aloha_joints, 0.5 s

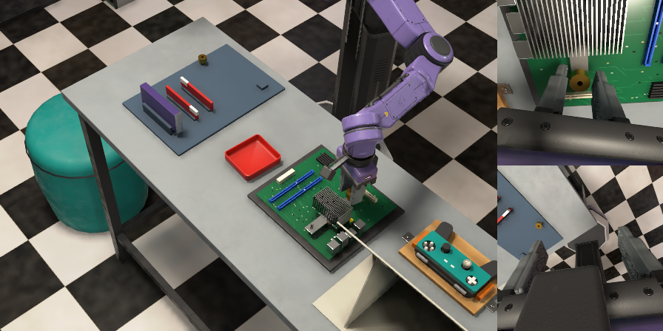R joints 146 -5 31 67 16 -97 60, 544 -41 333, 0 0 -100, 0 -100 0, 94. L joints 137 122 61 83 -72 -123 -162, 247 718 70, 0 0 -100, 18 -98 0, 33. Torso joints 779. Base. Camera 733 1596 1325, -17 -62 -76, -96 27 0
[2.388, 2.130, 1.062, 1.443, -1.256, -2.143, -2.829, 0.36, 2.542, -0.083, 0.544, 1.176, 0.273, -1.688, 1.053, 1.00, 0.779, 0.000, 0.000, 0.000]

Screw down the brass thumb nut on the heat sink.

[2.365, 2.122, 1.063, 1.438, -1.253, -2.117, -2.457, 0.34, 2.541, -0.083, 0.544, 1.178, 0.272, -1.685, 1.052, 1.00, 0.780, 0.000, 0.000, 0.000]
